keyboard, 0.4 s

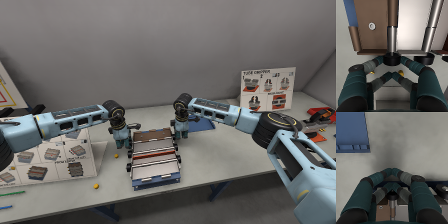R 64 526 405, 0 100 0, 16 0 -99, 0, tips 19 -5 130, 19 6 131, -19 6 130, -19 -5 131. L -215 527 357, 0 100 -1, 17 -1 -99, 29, tips 18 22 130, 19 -23 131, -19 -6 126, -19 6 126. Base. Camera 588, 0 66 75, 100 0 0

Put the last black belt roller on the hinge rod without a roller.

L> a1 s1 z5 thumb 0 18 5 index 1 -27 9 middle 0 -9 3 ring 0 9 3
